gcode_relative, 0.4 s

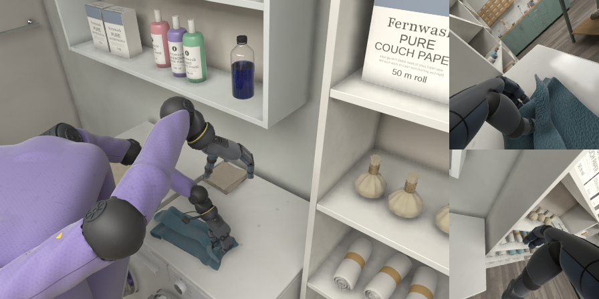R 490 73 510, 0 0 -100, 100 0 0, 83, tips 17 -11 104, 26 92 107, 7 92 107. L 450 275 21, 2 -4 -100, -74 67 -4, 22, tips 17 -19 106, 26 -56 107, 7 -56 107. Camera 478 -628 1062, 1 82 -57, 100 -4 -5

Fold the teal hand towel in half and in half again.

T2 G91 G1 X-3.4 Y3.2 Z0.1 A0.0 B0.0 C0.0 S0.0
T2 M100 (thumb) -0.8 -4.3 0.2
T2 M100 (index) 0.0 6.0 0.2
T2 M100 (middle) 0.0 6.0 0.2
